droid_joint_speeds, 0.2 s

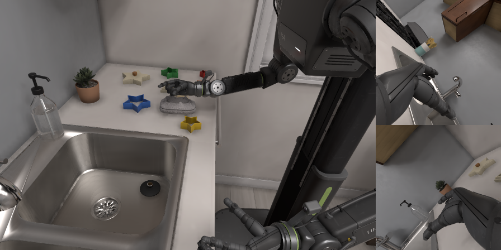R joints -19 14 -11 103 45 11 56, 471 -167 1040, 72 69 2, 69 -72 -1, 48, tips 13 -3 104, 13 77 106, 5 37 63, -9 34 56, -18 32 50. L joints -42 24 19 101 20 34 106, 346 410 1072, 84 -51 17, -52 -86 -3, 81, tips 13 10 103, 18 -89 104, 3 -89 105, -11 -90 102, -24 -88 86. Torso joints 930. Base. Camera 427 674 1472, -4 -82 -58, -100 2 5

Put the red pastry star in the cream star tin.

[-0.42, -0.29, 0.77, 0.46, -0.02, -0.78, -0.20, 0.55, 0.000, 0.006, 0.001, 0.000, -0.037, 0.001, 0.000, 0.000, 0.000, 0.000, 0.000, 0.000, 0.000, 0.000, 0.000, 0.00, 0.00, 0.00, 0.00, 0.00, 0.00, 0.00, 0.00, 0.000, 0.000, 0.000, 0.000, 0.000, 0.000, 0.000, 0.000, 0.000, 0.000, 0.000, 0.000, 0.000, 0.000, 0.000, 0.000, 0.000, 0.000, 0.00]
